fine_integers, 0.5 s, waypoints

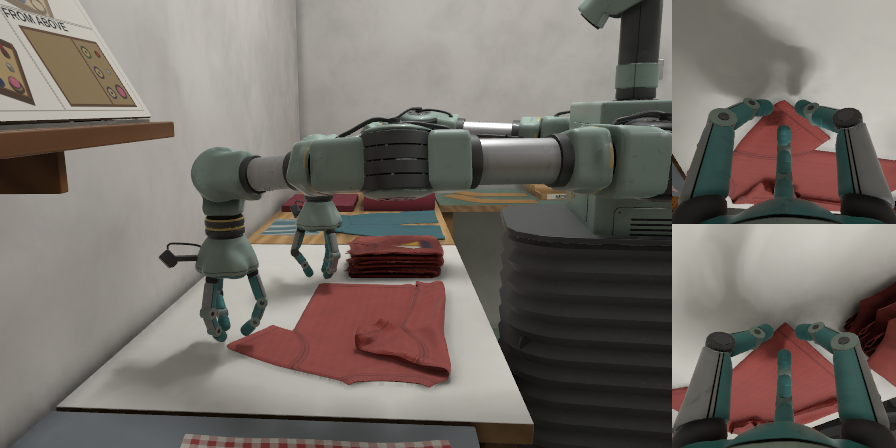R 596 -64 37, 0 0 -100, -94 -33 0, 30, tips 0 -23 147, 20 12 146, -20 12 146. L 659 271 35, 0 0 -100, 72 -70 0, 30, tips 0 23 147, 20 -12 146, -20 -11 146. Base. Camera 305 1071 368, 22 -96 -20, -98 -22 -2
59586,-6430,3728,25590,-18208,-30,2980,0,-2273,14672,1985,1166,14645,-1969,1180,14624,65887,27144,3475,28894,12239,21,3007,0,2297,14682,2022,-1165,14642,-1971,-1147,14637,0,0,0

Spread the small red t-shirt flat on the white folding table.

59719,-6398,3277,25736,-18086,-5,2997,0,-2308,14630,1993,1176,14641,-1977,1191,14619,65823,27166,3100,28898,12237,44,3023,0,2329,14678,2036,-1165,14637,-1979,-1131,14633,-6,-4,-3
